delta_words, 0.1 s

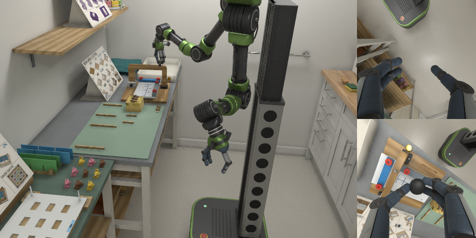R -110 715 2239, 6 99 -9, 53 -10 -84, 23, tips 0 -20 145, 12 20 147, -12 20 146. L 173 783 1115, 1 100 6, 72 4 -69, 59, tips 0 39 145, 12 -37 147, -12 -38 146. Base. Camera 949, 1 46 89, 100 -3 0

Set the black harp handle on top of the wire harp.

R right 2 up 19 away 45 cw 4 close 15t500513496i500489496m500491497 L right 0 open 1t500500500i500500500m500500500 B500500500
